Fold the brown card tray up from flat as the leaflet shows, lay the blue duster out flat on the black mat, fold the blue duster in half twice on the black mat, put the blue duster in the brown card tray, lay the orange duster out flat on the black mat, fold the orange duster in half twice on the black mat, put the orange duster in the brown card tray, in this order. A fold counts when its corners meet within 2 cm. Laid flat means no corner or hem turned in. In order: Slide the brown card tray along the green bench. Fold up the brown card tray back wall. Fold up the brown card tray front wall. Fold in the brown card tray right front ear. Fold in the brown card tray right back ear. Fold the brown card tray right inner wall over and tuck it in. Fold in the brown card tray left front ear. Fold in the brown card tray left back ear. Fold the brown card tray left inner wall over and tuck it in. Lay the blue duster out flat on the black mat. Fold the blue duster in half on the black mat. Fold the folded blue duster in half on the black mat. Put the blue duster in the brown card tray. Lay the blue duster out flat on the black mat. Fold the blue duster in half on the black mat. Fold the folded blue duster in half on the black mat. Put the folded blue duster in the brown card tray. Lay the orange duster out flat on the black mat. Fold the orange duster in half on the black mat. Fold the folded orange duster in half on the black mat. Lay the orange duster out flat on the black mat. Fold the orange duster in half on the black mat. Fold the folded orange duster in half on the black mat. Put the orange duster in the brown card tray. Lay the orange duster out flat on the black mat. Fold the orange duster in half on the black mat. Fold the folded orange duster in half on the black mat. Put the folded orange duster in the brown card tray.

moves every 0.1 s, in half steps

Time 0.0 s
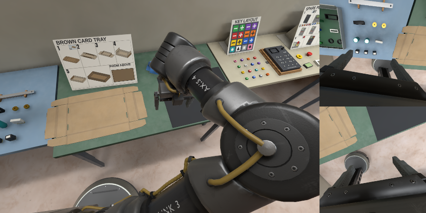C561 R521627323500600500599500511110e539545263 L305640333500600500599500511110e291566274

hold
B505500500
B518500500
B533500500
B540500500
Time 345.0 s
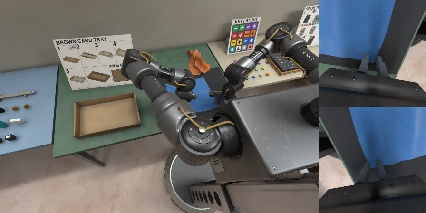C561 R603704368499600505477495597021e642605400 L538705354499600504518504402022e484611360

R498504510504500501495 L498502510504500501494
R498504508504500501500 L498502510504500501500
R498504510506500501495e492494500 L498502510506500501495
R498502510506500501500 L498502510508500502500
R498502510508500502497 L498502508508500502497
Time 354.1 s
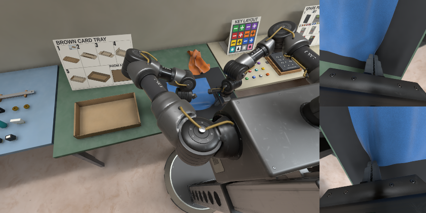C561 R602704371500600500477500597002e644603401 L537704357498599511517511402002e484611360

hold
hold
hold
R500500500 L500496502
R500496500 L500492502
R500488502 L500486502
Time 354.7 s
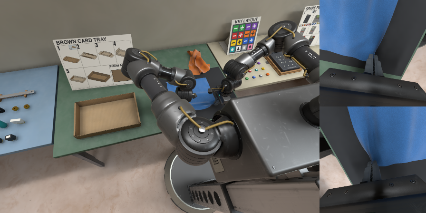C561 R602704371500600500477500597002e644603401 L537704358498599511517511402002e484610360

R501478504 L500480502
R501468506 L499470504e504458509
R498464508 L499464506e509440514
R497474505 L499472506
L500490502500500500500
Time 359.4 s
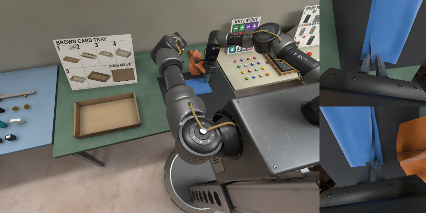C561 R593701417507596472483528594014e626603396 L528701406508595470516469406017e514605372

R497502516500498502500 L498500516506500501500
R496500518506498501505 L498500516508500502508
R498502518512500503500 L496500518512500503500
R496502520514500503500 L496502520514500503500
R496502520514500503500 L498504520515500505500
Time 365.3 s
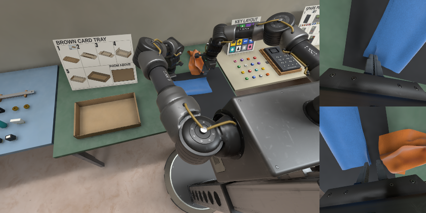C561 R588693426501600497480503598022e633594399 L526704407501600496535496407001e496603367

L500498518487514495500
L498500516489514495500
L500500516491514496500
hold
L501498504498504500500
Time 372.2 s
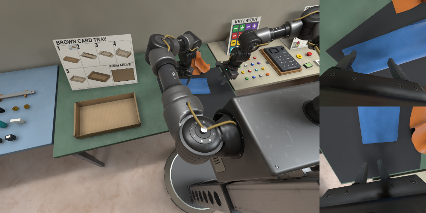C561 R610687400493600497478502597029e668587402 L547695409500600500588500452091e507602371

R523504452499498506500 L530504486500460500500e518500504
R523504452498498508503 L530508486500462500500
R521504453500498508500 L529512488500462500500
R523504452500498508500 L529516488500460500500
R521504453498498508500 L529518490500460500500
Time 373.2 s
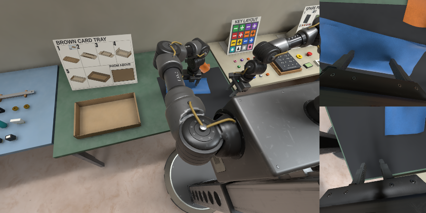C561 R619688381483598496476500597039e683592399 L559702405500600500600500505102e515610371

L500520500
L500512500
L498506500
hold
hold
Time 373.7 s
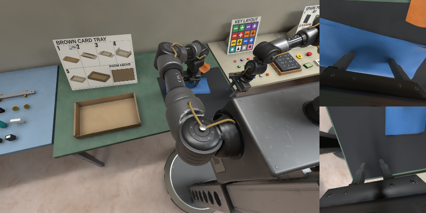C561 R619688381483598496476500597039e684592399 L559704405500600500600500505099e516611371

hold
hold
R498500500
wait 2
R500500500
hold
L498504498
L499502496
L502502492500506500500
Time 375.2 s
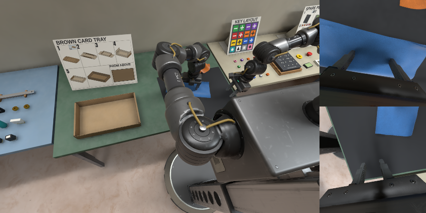C561 R619688381483598495476500597039e683592399 L560704401500600500599500489099e514610371

L508502475498532500500
L508502473498534500500
L508502471500536500500
L508502471500538500500e498490502
L508502473500538500500
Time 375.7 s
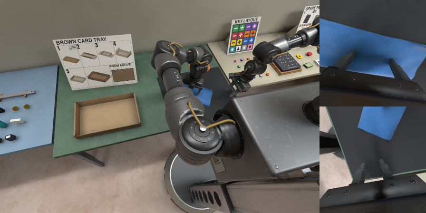C561 R619688381483598495476500597039e683592399 L562704394500600500591500458099e513609371

L508502473498538500500
L507502471498538500500
L506502473500540500500
L506502475500540500500
L505502477500540500500
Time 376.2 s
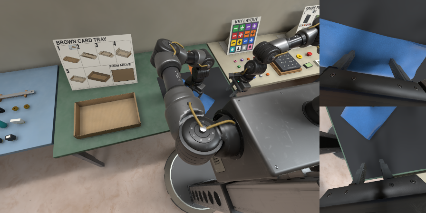C561 R619688381483598495476500597039e683592399 L564704388500600500572500431099e513607371

L505502477500538500500
L506502481500538500500e504490501
L505502485498536500500
L505502487498536500500
L503502488500534500500
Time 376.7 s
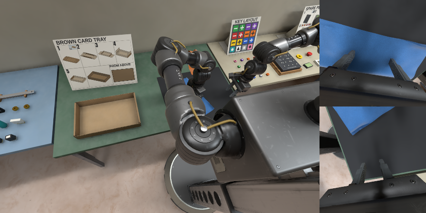C561 R619688381483598495476500597039e683592399 L565704384500600500548500412099e514605371

L502502492500532500500
L501502496500530500500
L500502500500526500500
L500502500500524500500
L500502500500520500500
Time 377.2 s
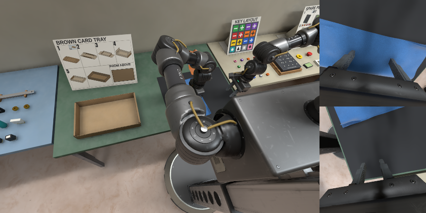C561 R619688381483598495476500597039e683592399 L566704383500600500527500404099e514604372

L500502500500514500500
hold
L498502500
hold
hold
R492502490 L500490500
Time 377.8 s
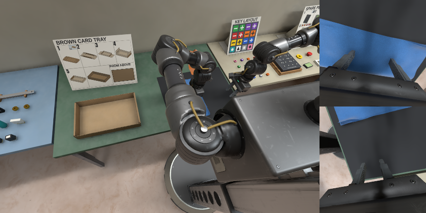C561 R619688381483598496476500597039e683592399 L566704383500600500523500403099e515604372

R482504480 L498478498500500500493e496478501
R469504466502498502500 L497466485501500496500
R460504460 L495464468502498492486
R455506453502498502500 L494470454504498491500
R453506453501500504505e435512508 L491482447504500491489
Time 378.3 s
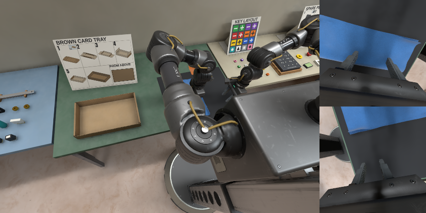C561 R610690372482598496474499597039e673595401 L565697376505600502523501403075e509599371

R453508453501500504500 L492490443505500489500
R455508453501498504500 L493492441505500489489e457504488
R455508453502498502497 L493492441505500489500
R455512455502498502500 L493496441503500488490
R452514459502500502500 L493498439503498488500
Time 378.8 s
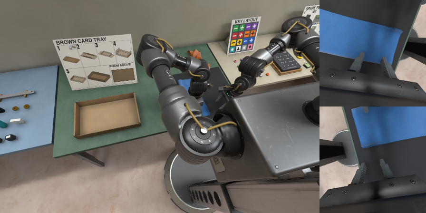C561 R599692361479598497474497596041e656599402 L563695362514599506524502403049e499601368

R451518464502500502500 L493500439505498489492
R451524471 L497506442504500491500
R452530477500500502500 L498514444502500492500
R458528485 L501520457501500494500
R471522492 L502520472
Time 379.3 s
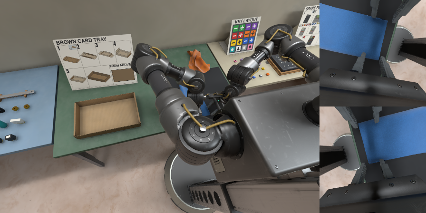C561 R587698355478597497474497596041e641606400 L562698349521597509525503403041e494608365

R484512497 L503514486
hold
hold
hold
hold
R488504497500498500500 L500508500
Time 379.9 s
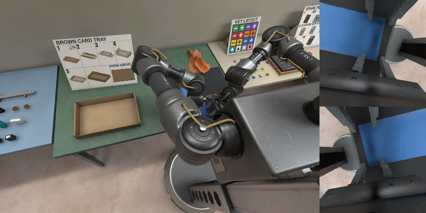C561 R586699355478597497474497596041e639608399 L562699348521597509524503403041e494611365

R480508496 L500514500
R485514495 L500518498
R498516500 L500516500e502508498
R510518502 L502514498
R514516503 L502510500
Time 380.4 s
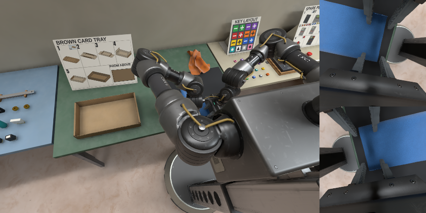C561 R584702354478597497473497596041e638611398 L562703348521597509524503403041e494613364

R510512502 L502506498
R503508503500500500494 L500504500500500500494
L498502502
R499504506502500500489 L497502505502500500494
R498504508 L498502508
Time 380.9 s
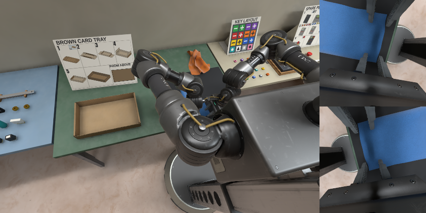C561 R585704355477597498473496596032e640612399 L562704348521597509524504403030e494614364

R498504508502500500493 L498502508502500500494
R498504510e500494500 L498502510
R500504508502500500494 L498502508502500500494
R500504510 L498502508504500501500
R500504508504500501494 L498502508504500501493
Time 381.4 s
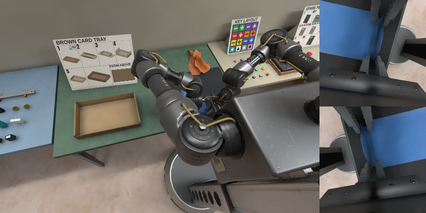C561 R585704356477597499473494596017e640611399 L562704350521597511524505403018e493614363

R498504510506500501500 L498502510505500503500
R498504508506500501496 L498502510506500501496
R498504508506500501500 L498502510508500502500
R498504508506500501495 L496500509508498502495
R498502508 L498500510
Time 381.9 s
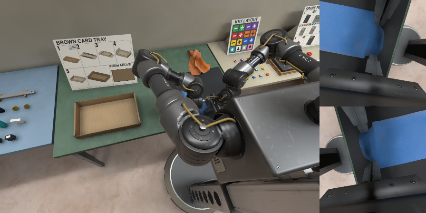C561 R584704358475597504473489596002e639611398 L562704351520597516524511404000e494614364

R500502508502500498500 L498500510
R500502508
R499502504
hold
hold
hold
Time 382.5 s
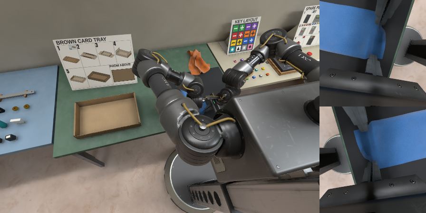C561 R584704359476597505473488595002e639611398 L561704353519597517525512404000e494614364

L500492498500500500514
L503486495500500500524
L509482496496500499500
L513484497492498500527
L517490496490496500500
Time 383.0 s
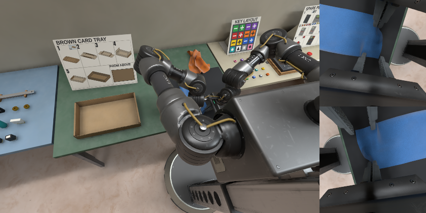C561 R584704359476597505473488595002e639611398 L563701352519597514526509404039e496611365

L520496492490496500500
L518504492492496500500
L513510495
L507516497496498499500
L502516498
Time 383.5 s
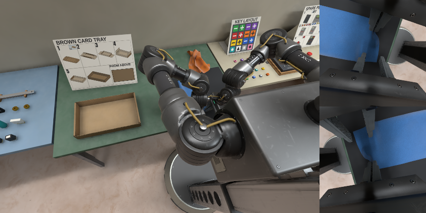C561 R584704359476597505473488595002e639611398 L566702350519598509528504404039e500612367

L500514500
L500510498
hold
L500502500
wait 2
L499502504502500500494
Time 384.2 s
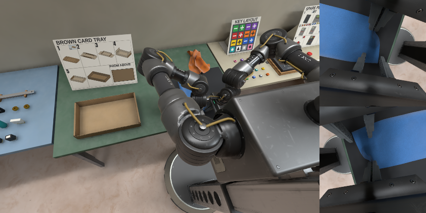C561 R584704359476597505473488595002e639611398 L566704350519598509528503404039e500614366

L497502505502500500489
L496502507
L498502508502500500494
L498502508
L498502508504500501495
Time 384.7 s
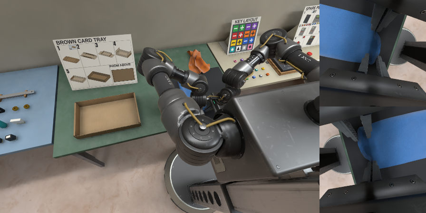C561 R584704359476597505473488595002e639611398 L566704352519598510528505404017e499614366

L496502507504500501500
L496502507504500501494
L496502509505500503500
L496502509505500503497
L498502508508500502500
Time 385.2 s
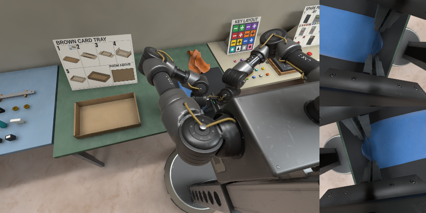C561 R584704359476597505473488595002e639611398 L565704353517597514528509404006e500613366

L498502508506500501495
L498502508504500501500
L496502507
L497502505
hold
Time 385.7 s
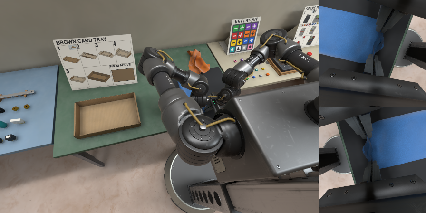C561 R584704359476597505473488595002e639611398 L565704355517597517528512405003e500613366

hold
L500502502
hold
L500500502
R500496500 L500496502
R500488502 L498486502
R500476502 L494474501e504468509
R499464504 L491462502
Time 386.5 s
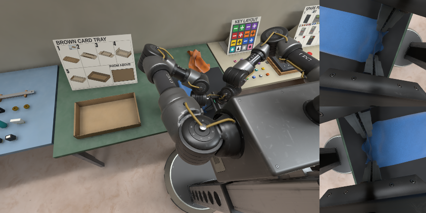C561 R584701360476597505473488596002e638609399 L564701355517597517528512405003e500611367

R497452505 L489454504
R496458509 L490460506
R499478506500500500500 L493480503
R502494502
hold
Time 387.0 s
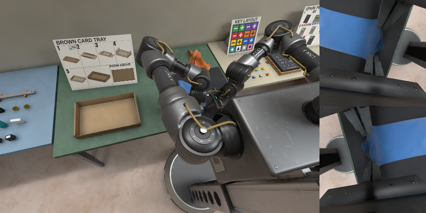C561 R584694361475597505473488595002e638602400 L563694356517597517528512405003e499603368

L500500500
hold
R500498502 L500496502
R497486516495500497500 L497484514494500499500
R493470531491502496500 L494468527491502496500
R490460545487502495500 L489458541487502495500
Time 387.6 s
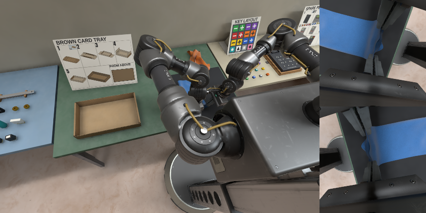C561 R583692364477597502473491596002e640599401 L562691358518597514528508404003e496600367

R487458550485502495500e529454507 L487458548485502495500
R483464558485500495500 L485464558485500495500
R484470564484500497500 L483470566485500495500
R482478574484502497500 L480480573484502497500
R481488578484502497500e506494501 L479490577486502497500e493482496
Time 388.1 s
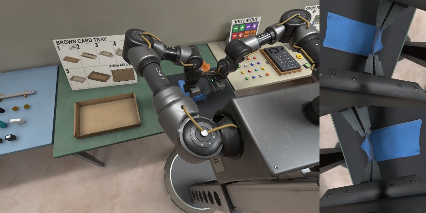C561 R579683378480598490474505596002e647591402 L558683373522597501526495404003e487593363

R480502580486502497500e490496498 L478500579486500497500
R480514582486500497500 L478510579487500495500
R481526578487500495500 L479524577486502497500
R482534574487502495500 L482534574486502497500
R483540568487502495500 L483542568486500497500
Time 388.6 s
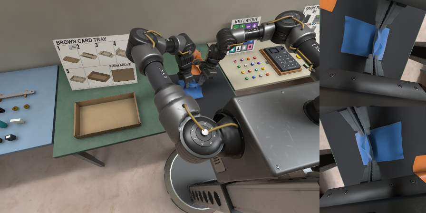C561 R575686396483596478474517595002e640593401 L554686390525596490525483405003e492594366

R487544561486502497500 L485546558486500497500
R489544549486502497500 L488546546486500497500
R492540537489502495500 L490540537486502497500
R495524521 L495524521
R500508508498500498500 L498508508498500500500
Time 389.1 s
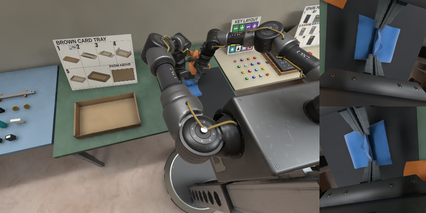C561 R572697409486593467476529593002e626602396 L551697403528593477523470407003e505601370

R502500500500500500500 L500500500
hold
hold
hold
R499508506498500500500 L497508505498500500500
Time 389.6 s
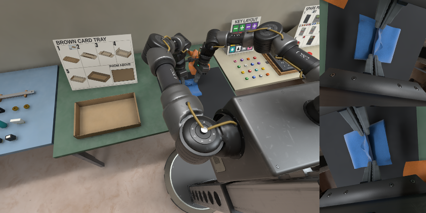C561 R572697409486593467476529593002e626602396 L551697403528593478523471407003e505601370

R497512512496500499500 L497516512496500499500
R497516512 L497520514
R497512512500500498514 L497516514498500500514
R498510510500500500508 L495512513500500500507
R498506510500500500518 L495506513500500500517
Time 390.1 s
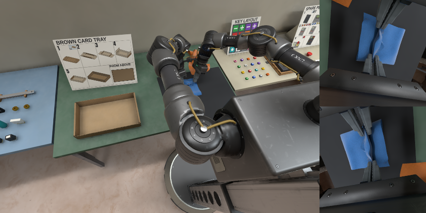C561 R571700412487593465476531592006e620605394 L550701406529593476523469408013e510605371

R497504512502500500500 L497502514502500502500
R495502515504500501508 L498500516505500503508
R496502518510500502500 L496500518510500502500
R496502518514500503500 L496500520512500503500
R496502520516500503500 L493502521514500503500
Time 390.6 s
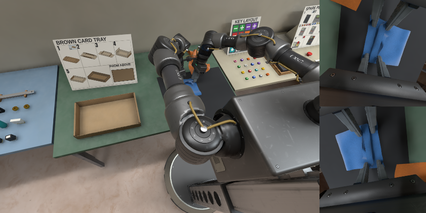C561 R570701415485594470476526594023e620606393 L549701411528594480524474406023e511605371

R493504523514500503500 L495502523516500503500
R493506523514500503500 L494502525516500503500
R493506523516500503500 L494502525516500503500
R495502521513500505500 L495502523514500503500
R497498522511500505500 L496500520512500503500
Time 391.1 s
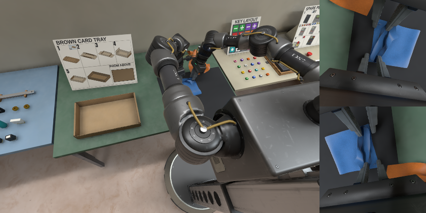C561 R569702421483597482475514596023e622605395 L547702417525597492524486404023e509604371

R496494520508500502500 L494496517507500504500
R495490515508500502500 L495490515506500501500
R498478510508500502500 L496480509508500502500
R505466505510500502495 L494468501510500502495
R512456492510500502500 L497454487510500502500e455458492
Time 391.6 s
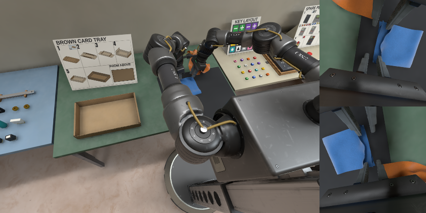C561 R568698425481598489475506597018e626602396 L546698419523597499524493403023e506601370

R514454483510500502500e553454520 L497450479510500502500
R510466484 L498466481
R504484493
hold
hold
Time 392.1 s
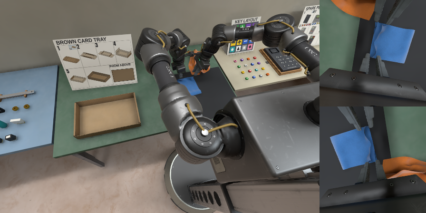C561 R570691422480598493475501597018e633595399 L546691416522598504524498403018e499595368

L502500500
hold
hold
hold
hold
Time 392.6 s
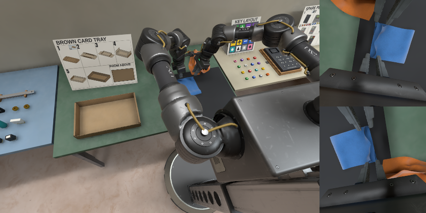C561 R570691422480598493475502597018e633595399 L546691416522598503524498403018e499595369

R500502492502498500503 L504500491502498502503
R498502481504496499494 L508502481503498503494
R499508469506494499500 L511506470505498505500
R498514463506492499500 L514512464505498505500
R501530469504494499500 L513528468
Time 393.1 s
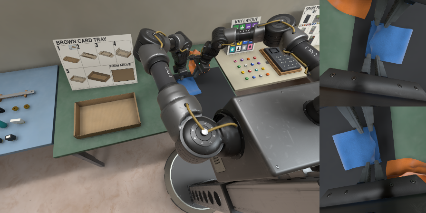C561 R570692418480598495472499596012e634596399 L547692412519598506525501403012e497596368

R502540482504498499500 L509540477502498502500
R502540492 L505540487
R501530496 L501532494
R500522498 L500524498
R500520498 L500524498
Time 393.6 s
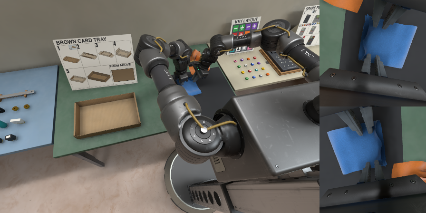C561 R570701414481598497471497596012e634601399 L549701408518598507526502404012e497601367

R500518498 L500518500
R500512500 L500512502
hold
R500502500
hold
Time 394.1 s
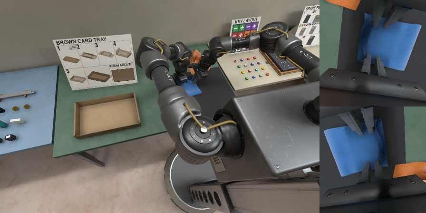C561 R570703414481598497471497596012e633603399 L549704408518598507526502404012e498603367

L500502500
hold
hold
R500504500 L500502500
R500504500500500500505 L500504500500500500505
R500504502 L500504502
